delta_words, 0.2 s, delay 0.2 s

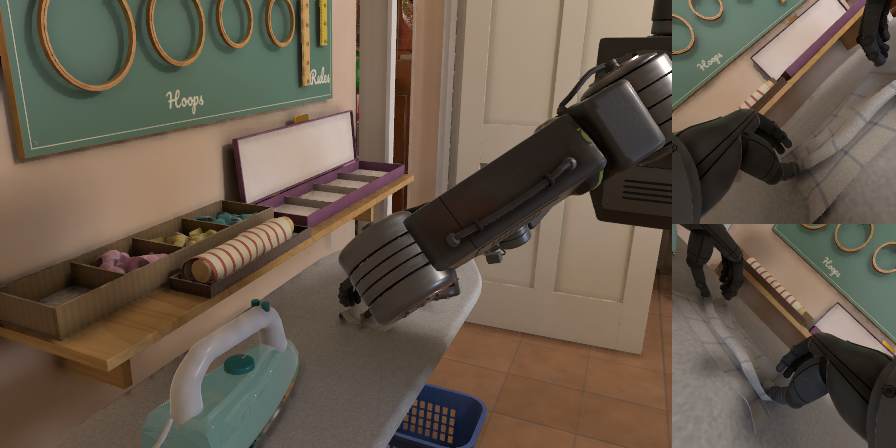R 166 457 1088, -45 89 10, -87 -46 18, 20, tips 12 23 105, 18 56 106, 3 56 106, -11 56 102, -24 58 92. L 45 455 947, -31 89 34, 59 46 -66, 21, tips 12 -23 105, 18 -56 106, 3 -56 106, -11 -57 102, -23 -58 92. Base. Camera 1366, 0 30 95, 100 0 0

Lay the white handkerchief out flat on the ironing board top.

R right 4 up 17 away 3 open 7t500496500i500503500m500504500r500504500l500504500 L left 1 up 17 near 6 open 6t500503500i500497500m500497500r500497500l500496500
